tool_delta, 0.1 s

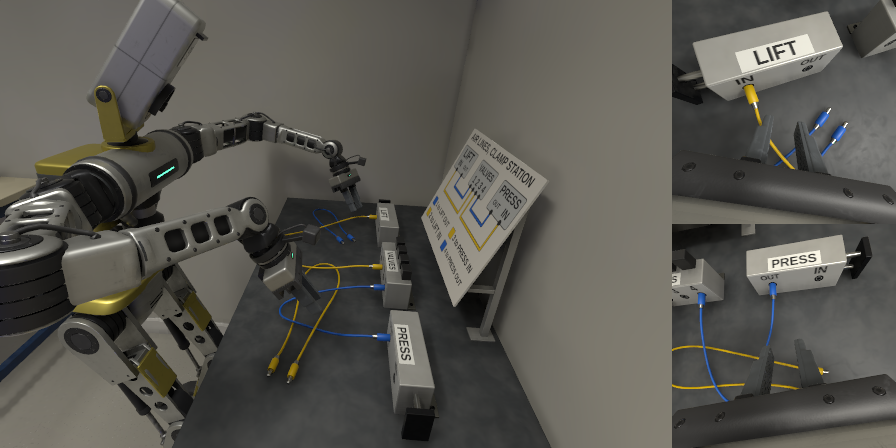R -21 436 529, 56 83 4, 7 0 -100, 28. L 91 494 1110, 43 85 -30, -57 0 -82, 28. Base. Camera 581, 2 45 89, 100 -5 0

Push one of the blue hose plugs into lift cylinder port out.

R500500500 L491518496490503515500 B500500500
